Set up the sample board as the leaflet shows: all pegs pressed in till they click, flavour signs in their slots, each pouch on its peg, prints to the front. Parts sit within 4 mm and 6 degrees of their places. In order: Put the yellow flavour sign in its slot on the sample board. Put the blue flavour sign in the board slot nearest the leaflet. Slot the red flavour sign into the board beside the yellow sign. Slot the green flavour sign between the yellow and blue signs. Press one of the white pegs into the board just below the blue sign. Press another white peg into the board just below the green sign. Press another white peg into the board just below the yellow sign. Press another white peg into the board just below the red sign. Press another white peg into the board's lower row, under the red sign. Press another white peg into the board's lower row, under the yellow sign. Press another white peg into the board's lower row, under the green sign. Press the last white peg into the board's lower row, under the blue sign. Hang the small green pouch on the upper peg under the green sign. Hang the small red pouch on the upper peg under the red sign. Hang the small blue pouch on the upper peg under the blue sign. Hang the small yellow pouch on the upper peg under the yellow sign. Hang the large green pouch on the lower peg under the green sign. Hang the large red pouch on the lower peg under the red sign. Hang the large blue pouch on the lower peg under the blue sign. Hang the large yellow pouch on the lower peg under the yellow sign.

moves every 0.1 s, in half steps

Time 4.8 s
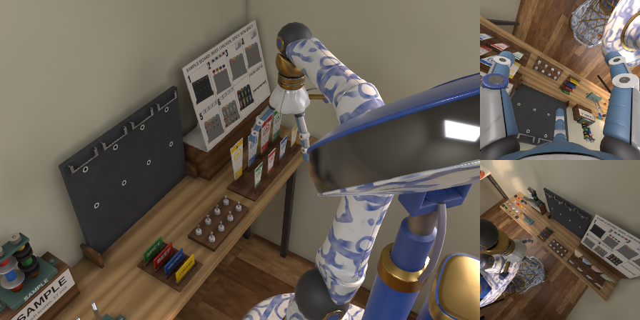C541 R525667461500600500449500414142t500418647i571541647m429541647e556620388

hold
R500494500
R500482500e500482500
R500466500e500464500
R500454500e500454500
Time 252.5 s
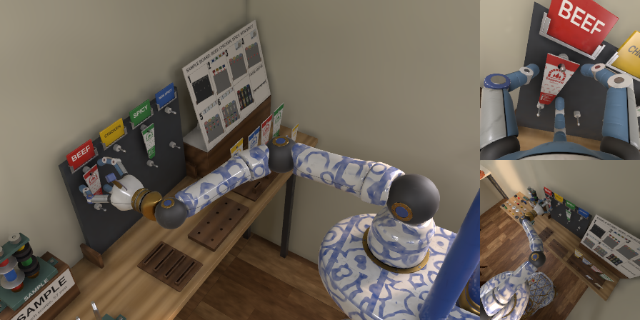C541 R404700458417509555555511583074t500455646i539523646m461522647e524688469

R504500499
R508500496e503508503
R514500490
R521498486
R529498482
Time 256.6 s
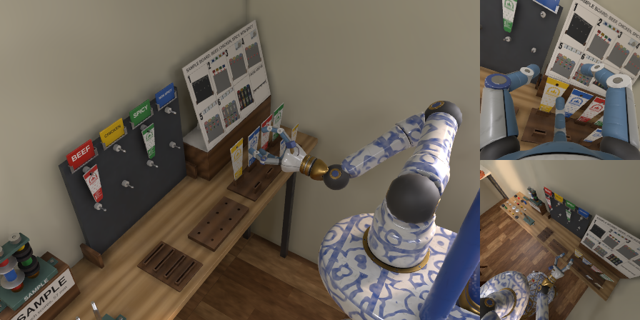C541 R514715514416496554553511584073t500456646i539523647m461522647e636677493

R569526555
R564532558
R559540558
R553546557
R550552554
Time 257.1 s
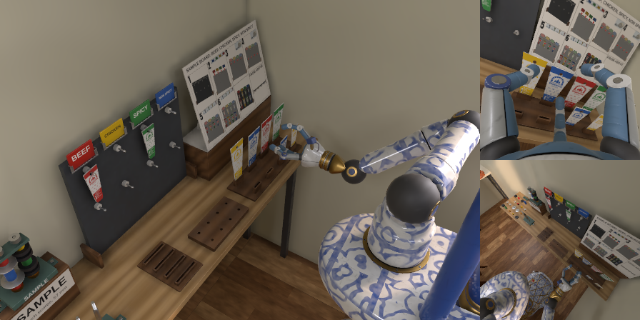C541 R530725529416496553553511584073t500456646i539523647m461522647e648679485

R548554553i499499499m501499500
R548554555
R548554555e501528496
R546552552
R545554550
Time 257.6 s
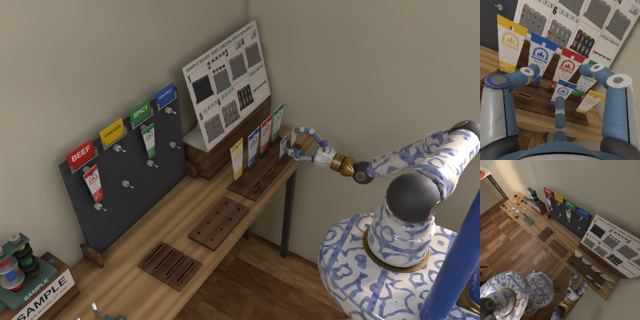C541 R543739543415496553553511584071t500456646i538522646m462522647e649686483

R529556543
R513554531
R500546519500502500500
R494534511
R496518505
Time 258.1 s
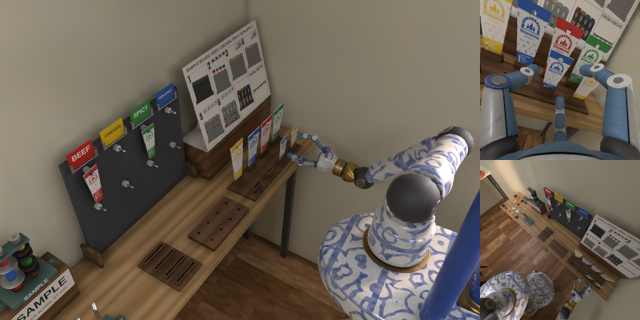C541 R546752551416495553553511584071t500456646i538522646m462522647e644694487

hold
hold
hold
R498500499
R495500503
R492498506
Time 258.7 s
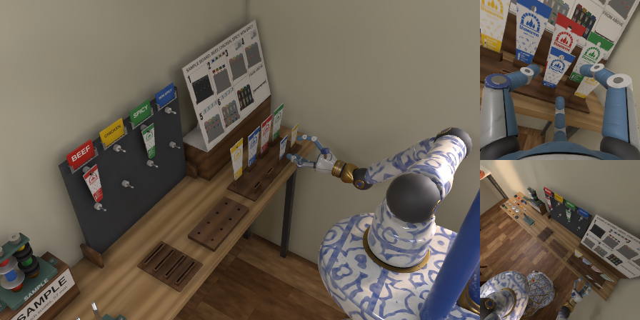C541 R546753551416496554553511584071t500456646i538522646m462522647e643694487

R491498508
R492498506
R492498506e497508501
R489498507
R489498507
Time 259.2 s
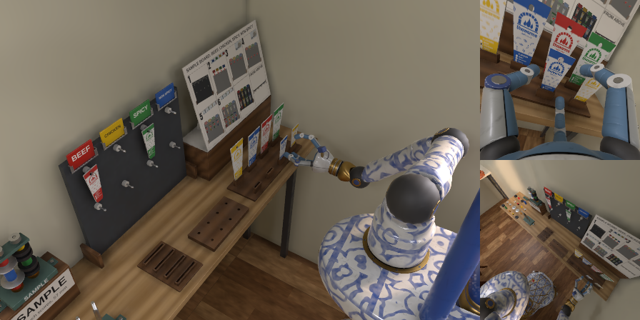C541 R544752553416496554553511584071t500456646i538522646m462522647e642695488

R490500505
R492500506
R491500508
R489500507
R489500507
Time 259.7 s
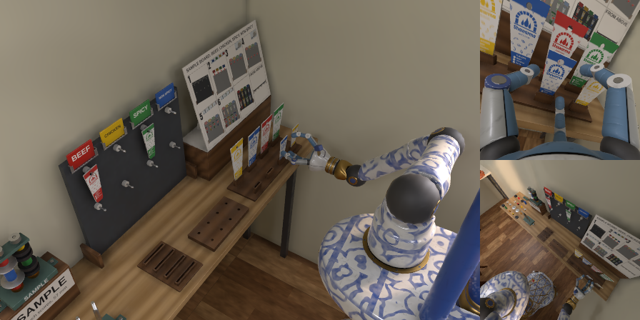C541 R541752555416496554553511584071t500456646i538522646m462522647e640696489

R492498506
R492498506
R490498505
R489498507
R489500507
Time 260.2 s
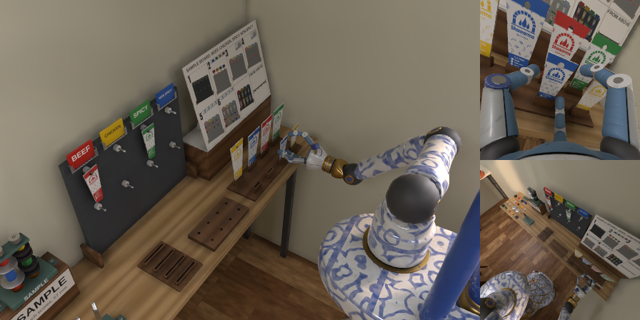C541 R538752556416496554553511584071t500456646i538522646m462522647e638696490

R492500506
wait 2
R500500500
hold
Rt500502500i498499500m502499500
R498500499t500503500i496498500m504498500
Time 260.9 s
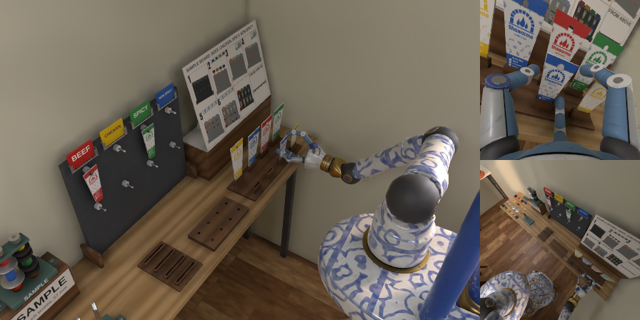C541 R537752557416496554553511584070t500457647i537521646m463521647e637697491

Rt500502500i498499500m502499500
R498498499t500506500i495497500m506497500
Rt500511500i492495500
Ri496498500
Rt500505500i496498500m505497500
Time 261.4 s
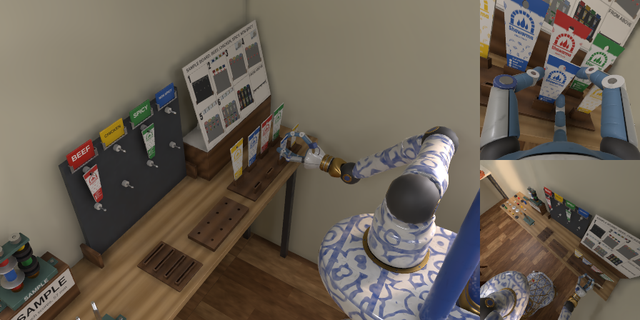C541 R537752557416496554553511584055t500465647i531519646m468519647e637696491

Rt500498500i501500500
Rt500504499i496497499m504497499
Rt500508498i493495498m505496498
hold
Rt500508498i495495499
Ri497495499m503496499
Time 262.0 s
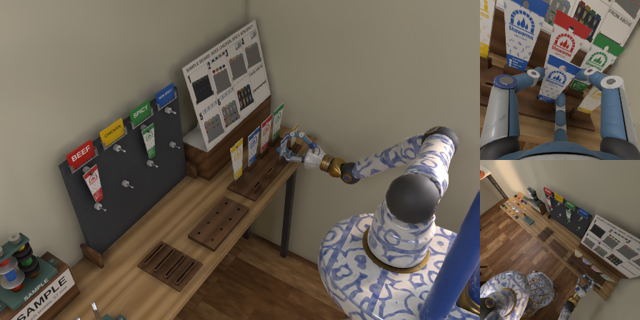C541 R537752557416496554553511584050t500466647i527518646m472518646e637696491

hold
Ri498494499m503495499
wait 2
R500498500
R500494500
R502488501i498494499m502495499
R503484499
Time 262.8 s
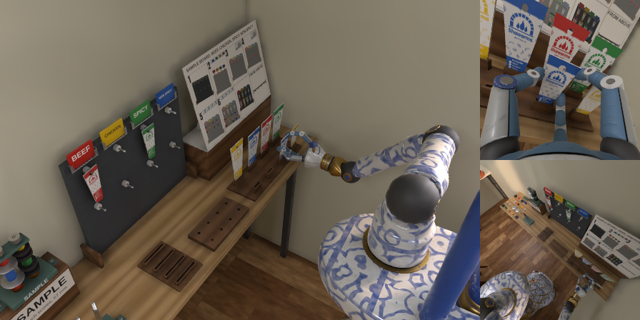C541 R537750557416496554553511584050t500466647i528517646m472517646e637696491

R503480499
R501478498
R502474501e512488495
R502472501i496497498m504496498
R501472498
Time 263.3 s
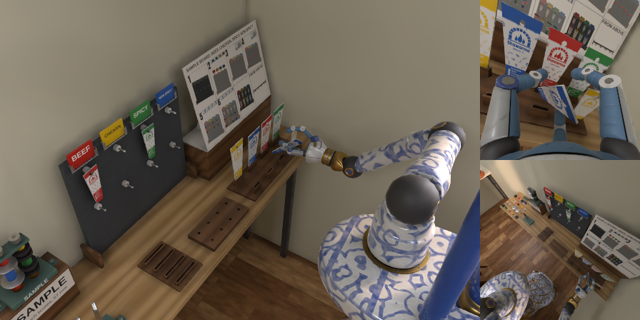C541 R538744557416496554553511584041t500471645i525513645m474514645e640692490

R499472496t500505499i495499499m505498499
R493466489t500497501i502502502m498502502
R500506500
hold
Ri502501501
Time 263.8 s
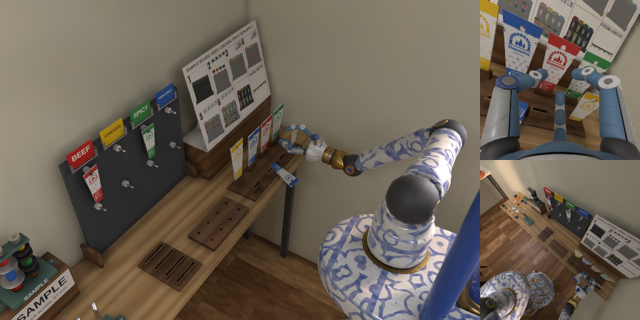C541 R537743557416496554553511584045t500470646i526515646m474515647e640690490

R500500500
hold
R503500499
R506500494495500503500
R512502487491498508500
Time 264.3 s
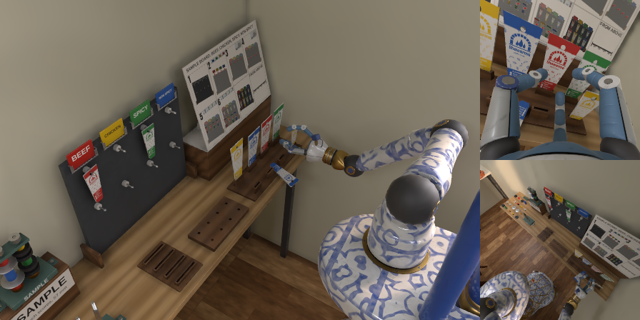C541 R538743556416496554553513584045t500469646i527515647m473516647e641690490

R522504477486496512500
R529506469483496515500i498499499m501499499
R537504463479496519500t500503499i494497498m506497498e528502477
R538506460477496520500t500499500i499500500m500499500
R537508461477494520500t500502499i497498499m503498499
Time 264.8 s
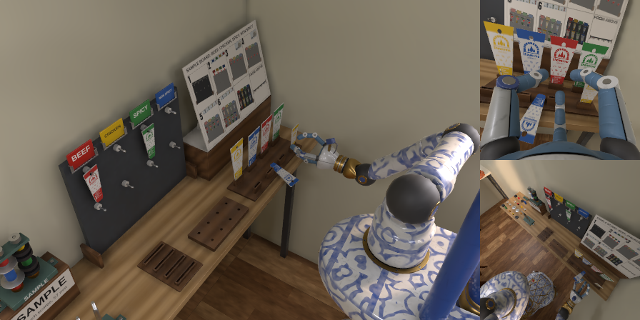C541 R547744547415493552546536581041t500470646i524514646m476514646e647689485

R535512463476494522500t500498501i502501501m498501501
R530516463474494521500t500502500i497498499m503498499
R525520466474494521500t500501501i502501501m499501501e513516485
R519524474477494520500t500502500i497499500m502499500
R513524479477494520500t500500501i502501501m498501501
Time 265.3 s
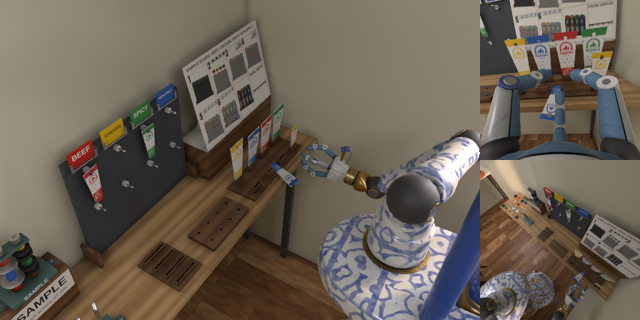C541 R554749539414488550533561572039t500471646i523513646m476513646e651692481

R508524482476496522500
R503526484474496521500t500501500m499501500
R500530485474494521500t500501500i501500500
R500532487477494520500m501500500e492534498
R500532487477496520500
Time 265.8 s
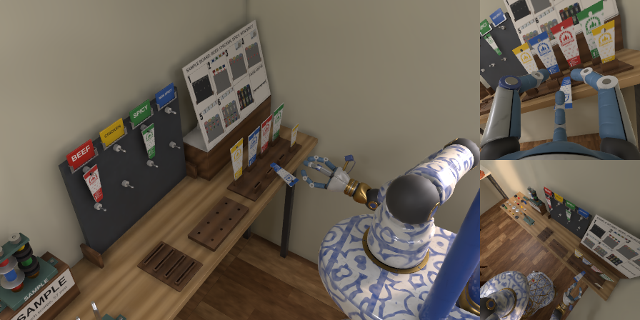C541 R555757535415483549516581556040t500472647i525514646m476514646e649699481

R500532487474496521500
R498534487474496521500i499500500
R496538486477496520500
R495536488477496520500t500501500
R495536488475494519500
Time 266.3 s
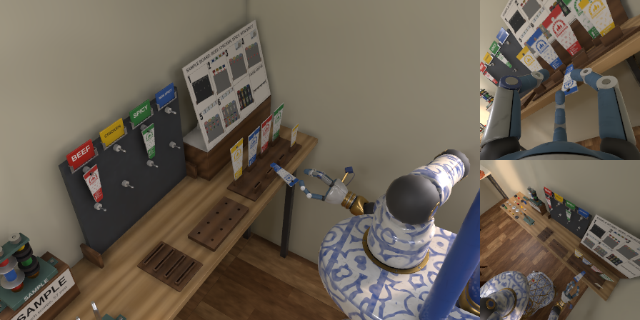C541 R554766531416478550498593537039t500472647i524514646m476514646e645709481

R497536489474496521500t500505498i495497498m505497498
R497534489477496520500t500501500i500500501m499500500e470526509
R497530489478496518500t500504499i496498499m504498499e464516520
R496526492481496515500t500498501i502501501m498501501e467514517
R496520492486498510500t500499500i501500500m500500501
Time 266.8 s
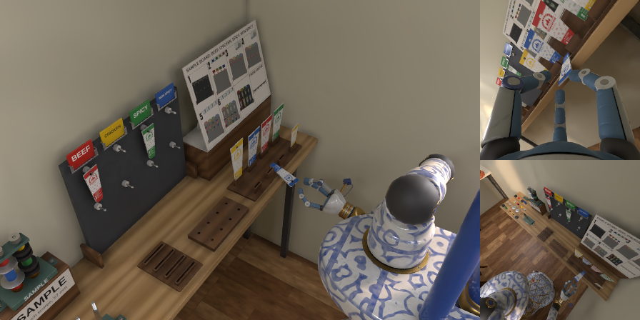C541 R554774528418475551481597517034t500475646i522513646m478513646e637715483

R497512495491500508500i501501501
hold
R500502500
hold
hold
hold
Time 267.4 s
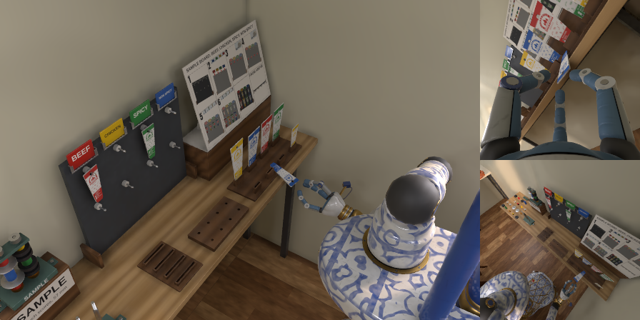C541 R554775528419474552479597514036t500474646i522513647m478513647e636717483

R497502503e489498509
R494506505
R492508504e481500513
R492506504
R492506506
